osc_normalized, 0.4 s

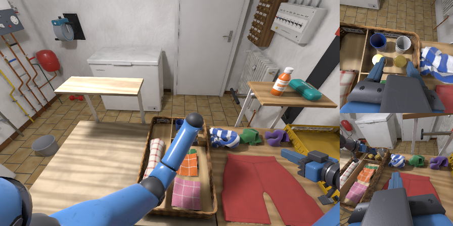R 512 -333 287, 75 43 -50, 50 -86 0, 0. L 712 23 137, 59 4 -80, 6 -100 0, 62. Base. Head 13 41. Camera 113 18 761, 73 16 -66, 22 -98 0

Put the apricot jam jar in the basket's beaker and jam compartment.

[-0.001, 0.001, 0.003, 0.000, 0.000, 0.000, 0.15, -0.140, 0.208, 0.290, 0.000, 0.000, 0.000, -1.00, 0.000, 0.000, 0.000, 0.000, 0.000]
